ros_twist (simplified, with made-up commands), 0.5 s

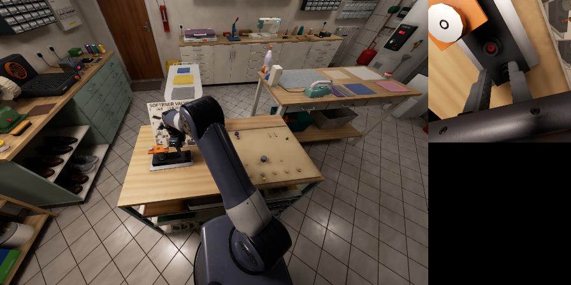R 563 264 109, -1 0 -100, 97 -24 -1, 25. Base. Head -8 49. Camera 19 144 754, 65 -10 -75, -15 -99 0

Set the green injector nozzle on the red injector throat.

twist: {linear: {x: 0.022, y: -0.274, z: 0.027}, angular: {x: -0.07, y: 0.01, z: 0.18}}
gripper: {position: 0.025}
cmd_vel: {linear: {x: 0.000, y: 0.000}, angular: {z: 0.000}}
head: {pan: 0.00, tilt: 0.00}
